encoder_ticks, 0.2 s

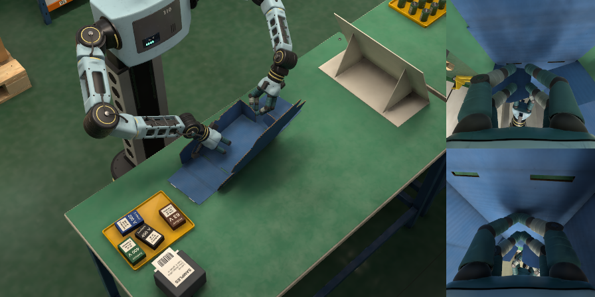R joints 72 34 -109 100 64 -29 -108, 440 13 825, 20 56 -80, -97 -2 -25, 0, tips 18 -7 130, 19 2 128, -19 5 131, -19 -5 131. L joints 23 66 -47 104 -81 58 19, 405 208 849, 3 -62 -79, 100 4 0, 12, tips 19 14 131, 19 -15 131, -19 -14 131, -19 17 132. Torso joints 735. Base. Camera 1423 -817 2500, -46 39 -80, 65 76 -1
2866,2431,807,3190,2771,1719,815,0,18,-7,130,19,2,128,-19,5,131,-19,-5,131,2313,2795,1509,3234,1127,2707,2266,12,19,14,131,19,-15,131,-19,-14,131,-19,17,132,735,0,0,2048

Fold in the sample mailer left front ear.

2858,2424,802,3170,2785,1732,799,0,19,19,115,19,-30,104,-19,-32,101,-19,32,101,2325,2775,1501,3233,1112,2714,2284,4,19,9,131,19,-10,131,-19,-10,132,-19,16,131,734,0,0,2048
